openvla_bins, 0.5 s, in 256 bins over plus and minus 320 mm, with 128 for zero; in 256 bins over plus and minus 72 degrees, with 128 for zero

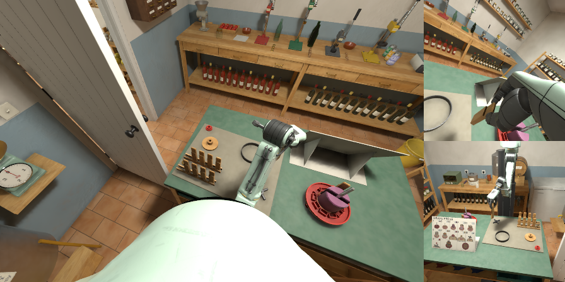R 314 21 726, 11 53 84, 82 -52 22, 11, tips 20 35 149, 21 77 150, 8 54 76, -13 51 67. Base. Camera 895, 0 -60 -80

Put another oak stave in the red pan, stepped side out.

179 142 106 130 151 154 0 128 128 128 128 128 128 128 128 128 128 128 128 128 128 128
